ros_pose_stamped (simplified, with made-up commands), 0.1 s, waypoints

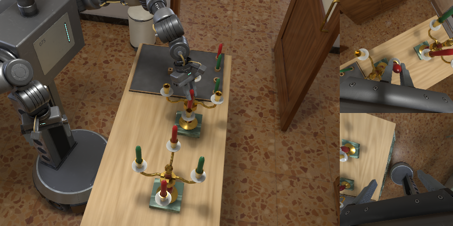R 360 -360 1240, 0 0 -100, -72 -70 0, 110. L 703 58 1193, 36 -12 -92, -43 -90 -5, 19. Base. Camera 951 -783 2200, -23 57 -79, 91 41 4
right_pose: {position: {x: 0.3600, y: -0.3598, z: 1.2399}, orientation: {x: 0.921, y: -0.390, z: 0.000, w: 0.000}}
right_gripper: {position: 0.1100}
left_pose: {position: {x: 0.7026, y: 0.0578, z: 1.1927}, orientation: {x: 0.955, y: -0.224, z: 0.194, w: 0.018}}
left_gripper: {position: 0.0189}
base: {forward: 0.0000, left: 0.0000, turn_left: 0.000}

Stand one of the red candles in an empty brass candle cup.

right_pose: {position: {x: 0.3607, y: -0.3588, z: 1.2404}, orientation: {x: 0.922, y: -0.388, z: 0.000, w: 0.001}}
left_pose: {position: {x: 0.7026, y: 0.0579, z: 1.1782}, orientation: {x: 0.954, y: -0.223, z: 0.198, w: 0.024}}
left_gripper: {position: 0.0156}
